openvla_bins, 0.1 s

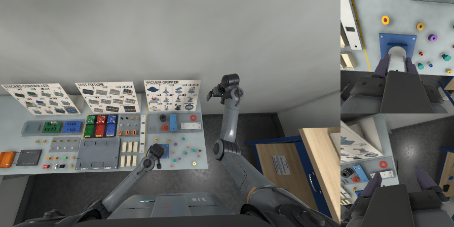R 315 -105 796, 0 31 95, 100 -3 1, 94. L -75 279 840, 0 31 95, 100 9 -3, 47. Base. Camera 980, 0 -31 -95

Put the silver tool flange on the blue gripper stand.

128 128 128 128 128 128 255 128 127 126 128 128 128 98 128 128 128
